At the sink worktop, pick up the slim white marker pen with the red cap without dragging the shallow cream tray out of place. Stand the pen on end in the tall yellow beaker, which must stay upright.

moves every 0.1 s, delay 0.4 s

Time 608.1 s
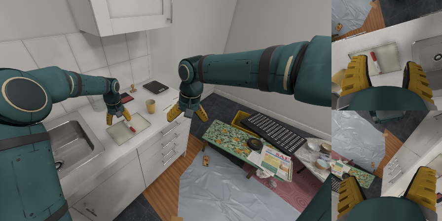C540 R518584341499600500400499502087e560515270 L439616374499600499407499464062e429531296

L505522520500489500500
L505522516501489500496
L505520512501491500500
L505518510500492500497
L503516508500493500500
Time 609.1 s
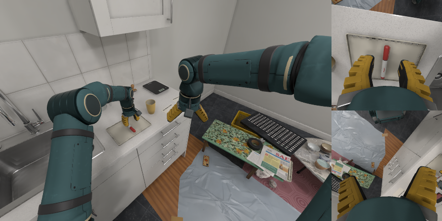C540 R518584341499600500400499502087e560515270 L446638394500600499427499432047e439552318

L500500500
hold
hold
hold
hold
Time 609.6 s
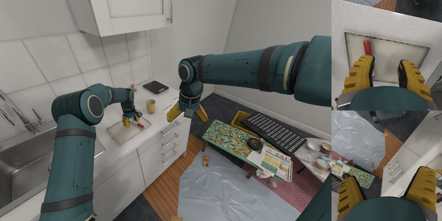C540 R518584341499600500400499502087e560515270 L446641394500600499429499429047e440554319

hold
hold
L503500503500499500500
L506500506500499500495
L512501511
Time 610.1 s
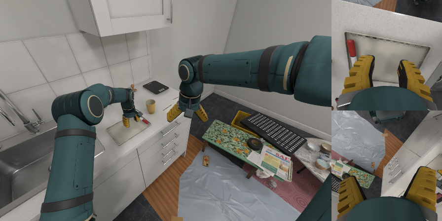C539 R518584341499600500400499502087e560515270 L446641394500600499429499429047e440554320

L517502514500500500491
L520503518
L521505521500499500494
L520508521
L518509519500499500495
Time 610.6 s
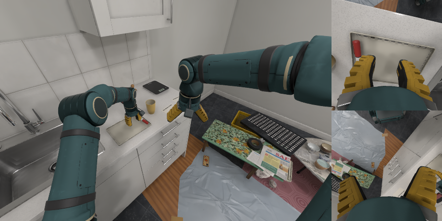C539 R518584341499600500400499502087e560515270 L450641398500600499430499428040e442557321

L516509516
L514510514501499500496
L510510511
L507510507
L504509504
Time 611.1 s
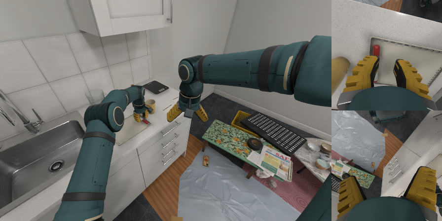C540 R518584341499600500400499502087e560515270 L460644408500600499431499427032e450570328

L503508502500499500500
L501505501
L500504501
hold
L500501500
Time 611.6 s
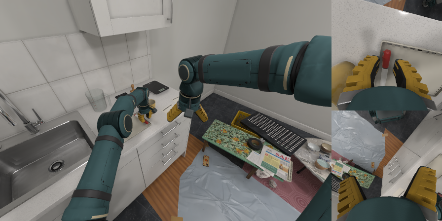C539 R518584341499600500400499502087e560515270 L464649412500600499432499427030e455581331

hold
hold
L500500500
L500502499501500499500
L499504498
L499505498501500499500
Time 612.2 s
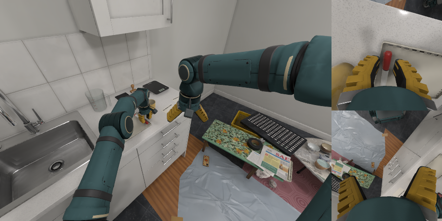C540 R518584341499600500400499502087e560515270 L465650412500600499432499426030e455583331

L500506499502500499500
L500506500502499498500
L499505500
L499505500501500499500
L500504500501500499500
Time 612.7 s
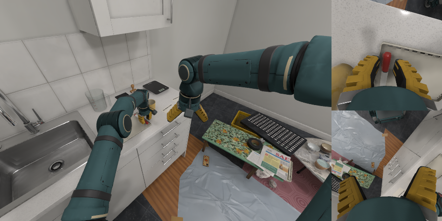C539 R518584341499600500400499502087e560515270 L464652412501600501432501426030e454581331

L500504500501500499500
L500504500501500499500
L500503500501500499500
hold
L500501500
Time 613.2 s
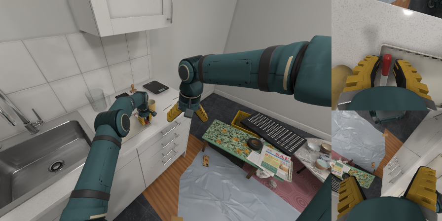C540 R518584341499600500400499502087e560515270 L464655412503600503433505426030e453580331

L500502500
hold
L499501500
L500501501
hold
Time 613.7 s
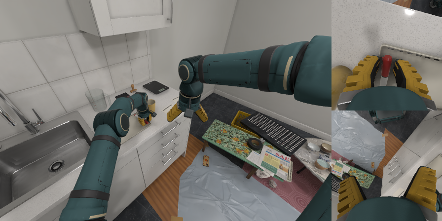C539 R518584341499600500400499502087e560515270 L464656412504600504433506426030e452580331

L500501500
L500502499
hold
L500500500
hold
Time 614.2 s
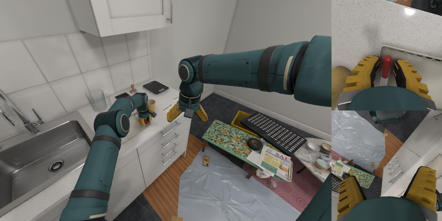C539 R518584341499600500400499502087e560515270 L464656412504600504433506426029e452580331

hold
hold
hold
hold
L500500500500500500494
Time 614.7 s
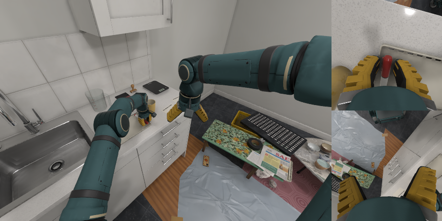C540 R518584341499600500400499502087e560515270 L464656412504600504433506426030e452580331

hold
L501500499
hold
L500500500
hold
L500500500500500500494
hold
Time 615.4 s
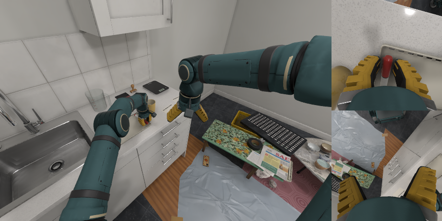C540 R518584341499600500400499502087e560515270 L464656412504600504433506426026e452580331

hold
hold
L500500500500500500495
hold
hold
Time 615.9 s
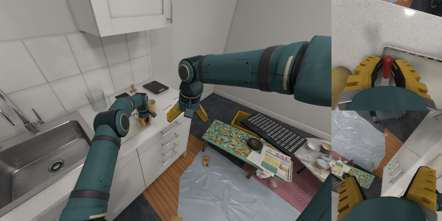C540 R518584341499600500400499502087e560515270 L464656412504600505433506426021e452580331

hold
L500500500500500500493
hold
hold
hold
L500501500500500500494
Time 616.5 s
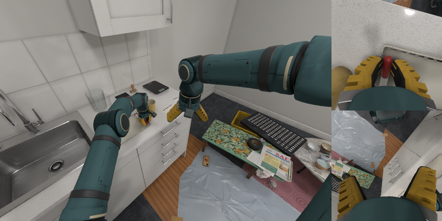C540 R518584341499600500400499502087e560515270 L464656412504600505433506426019e452580331

L500501500500500500504
L500501500500500500506
hold
hold
hold
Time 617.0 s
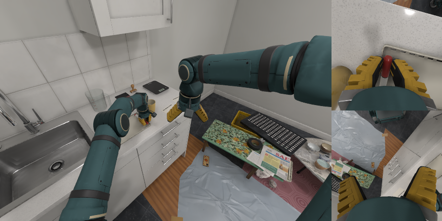C539 R518584341499600500400499502087e560515270 L464656412504600505433506426016e452579331

hold
hold
hold
hold
L499500500
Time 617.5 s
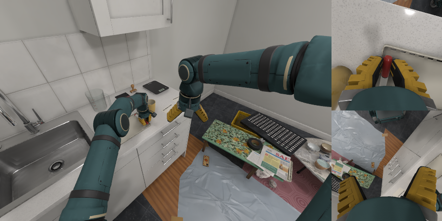C539 R518584341499600500400499502087e560515270 L464656412504600505433506426016e452579331

L499499499
L499498500
L500496500
L500494500
L500494500
L500494500
L501494501
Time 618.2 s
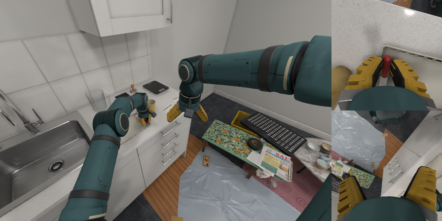C540 R518584341499600500400499502087e560515270 L464656412504600505433506426014e452579330

L501495501
L500496500
hold
hold
L500500500
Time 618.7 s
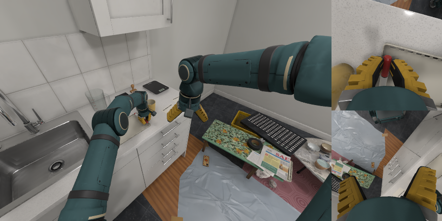C540 R518584341499600500400499502087e560515270 L464653412504600505433506426014e452577330

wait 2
L498500499
L496500497499500500500
L493501494499500501500
L492503492499500501500
L491504492499500501500
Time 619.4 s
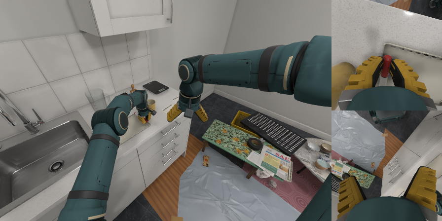C540 R518584341499600500400499502087e560515270 L464652412504600505433506426014e452577330

L492504492498500502500
L492504493498500502500
L494504495498500502500
L496504497
L498504498498500501500
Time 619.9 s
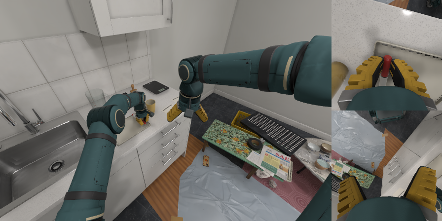C539 R518584341499600500400499502087e560515270 L460653408503600503433504426014e450574329

L499503498
L500502499499500501514
L500501499
hold
hold
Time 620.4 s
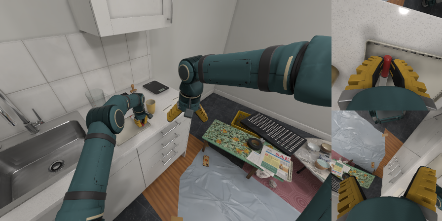C540 R518584341499600500400499502087e560515270 L458655406500600500433500426014e449574329

hold
hold
hold
L500501500
L500502501
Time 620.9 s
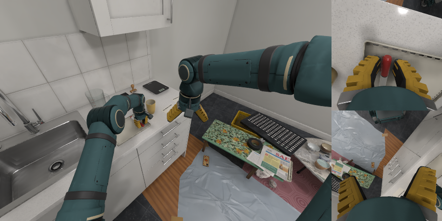C540 R518584341499600500400499502087e560515270 L458656406500600499433499426027e449574329

L500502501
L500502500
L500502500
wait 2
L500501500
hold
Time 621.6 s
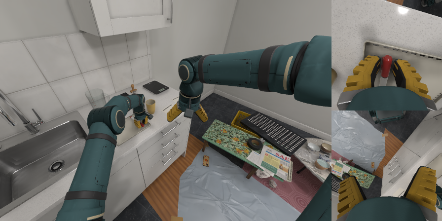C540 R518584341499600500400499502087e560515270 L458656406500600499433499426027e449575329

hold
L499501500
hold
hold
hold
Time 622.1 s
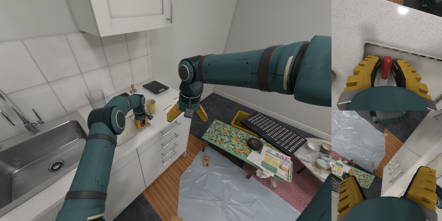C539 R518584341499600500400499502087e560515270 L458657406500600499433499426027e450575329

L500501500
hold
L500501500
hold
L500501500
hold
L500501500
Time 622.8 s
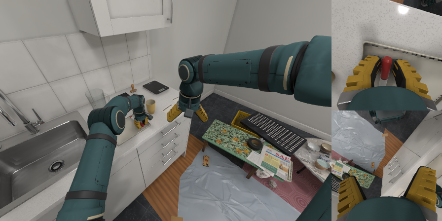C539 R518584341499600500400499502087e560515270 L458658406500600499433499426027e449575329

L500502500
hold
L500500500
hold
hold
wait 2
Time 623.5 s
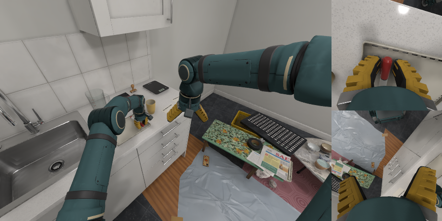C539 R518584341499600500400499502087e560515270 L458658406500600499433499426027e449575330

hold
L500500500500500500493
hold
hold
hold
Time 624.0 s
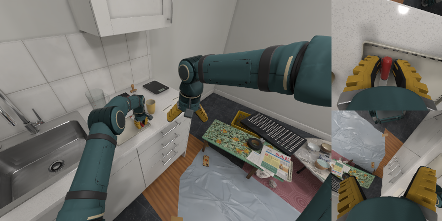C539 R518584341499600500400499502087e560515270 L458658406500600499433499426027e449575329

hold
hold
L500500500500500500493
hold
L500500500500500500491
hold
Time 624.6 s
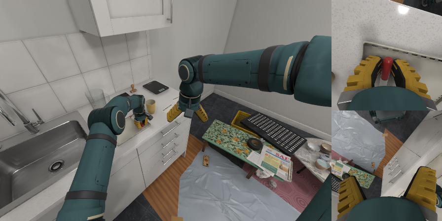C540 R518584341499600500400499502087e560515270 L458658406500600499433499426022e449575329

hold
L500501500500500500493
hold
hold
hold
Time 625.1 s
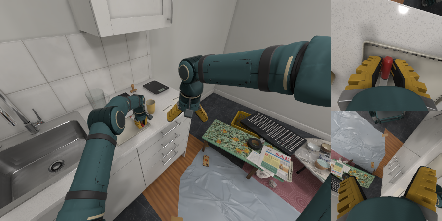C539 R518584341499600500400499502087e560515270 L458657406500600499433499426018e449575329

L500501500500500500496
hold
hold
hold
hold
hold
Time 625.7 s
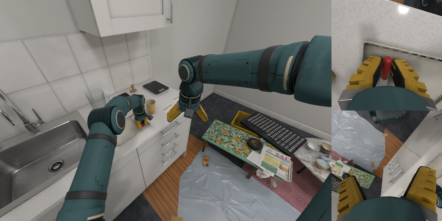C539 R518584341499600500400499502087e560515270 L458657406499600500433499426017e449575329

hold
L500499500
L500494500
L500490500
L500487500
L500486500
L500486501
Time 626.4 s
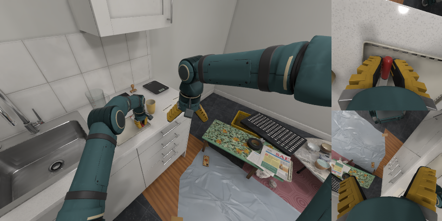C540 R518584341499600500400499502087e560515270 L458657406499600499433499426017e449575329

L500488500
L500492500
L500496500
L500498500
hold
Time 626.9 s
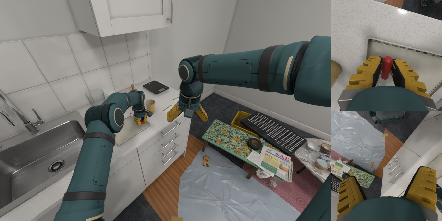C540 R518584341499600500400499502087e560515270 L458650406499600500433499426017e449571328

hold
hold
L500497500500499498500
L500494501501497497500
L500491501501495496500
L501489500501494495500
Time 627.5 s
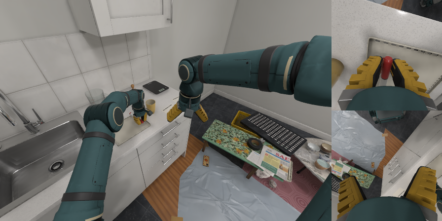C539 R518584341499600500400499502087e560515270 L458649406499600499433499426017e449570328

L501485501501493493500
L500482504502491491500
L501479506502489490500
L502478506503488489500
L503478507503487488500
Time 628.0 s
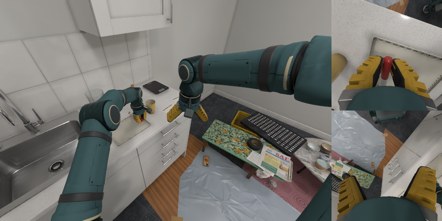C540 R518584341499600500400499502087e560515270 L458644406506600501439505421017e447568327

L503479507503487488500
L503480509502488488500
L503480510502488488500
L503480511503487488500
L504480511503487488500
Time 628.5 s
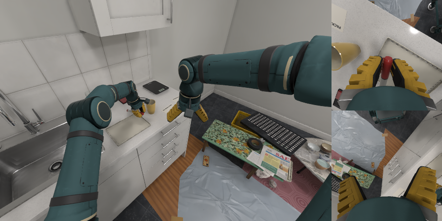C539 R518584341499600500400499502087e560515270 L459633409524597509459519411017e442563324

L504482511503487488500
L504484512503488488500
L504484513503488489500
L503483513503487489500
L503484512503487488500
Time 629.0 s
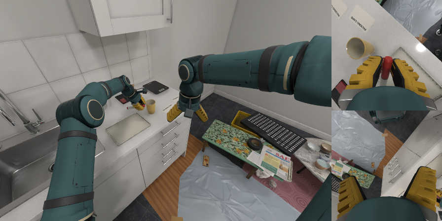C539 R518584341499600500400499502087e560515270 L461623415541589521486529405017e437561323

L502486512503487488500
L503488514503488489500
L505487516503487488500
L505489516503487488500
L504490515503488489500
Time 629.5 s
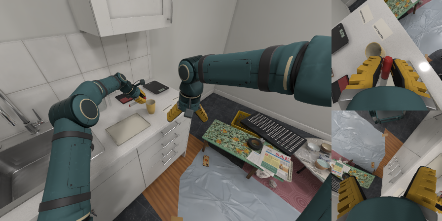C539 R518584341499600500400499502087e560515270 L463614422552577536515533407017e434560321

L505491515503487489500
L506491514503487488500
L507492514503487488500
L506493514503487488500
L505494515503487488500
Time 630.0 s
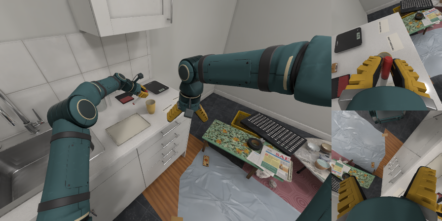C539 R518584341499600500400499502087e560515270 L465608430557563552542532415017e432561321

L504495515503487489500
L504497514503488489500
L505498514503487488500
L505500514503487488500
L505500514503487488500
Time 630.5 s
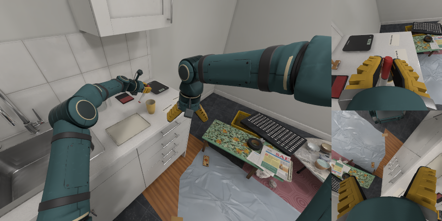C540 R518584341499600500400499502087e560515270 L468604437555548568567523430017e432562322

L504501512503489490500
L504502511502490491500
L504501509502491492500
L503502507502493494500
L502501505501495495500
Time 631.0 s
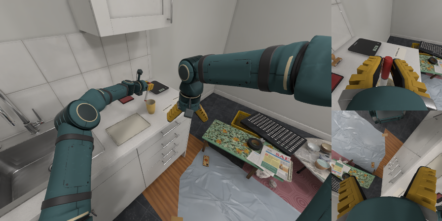C540 R518584341499600500400499502087e560515270 L471603445546534582585510448017e431567324

L500501504501496496500
hold
hold
hold
hold
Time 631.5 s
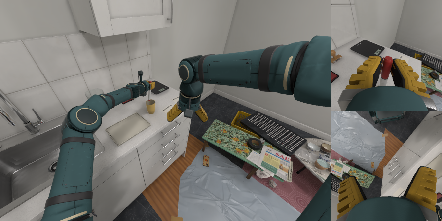C540 R518584341499600500400499502087e560515270 L472604449539527588592500460017e430574326

L500502500
L500504500
L500508500
L500511500
L500515500
L500517500
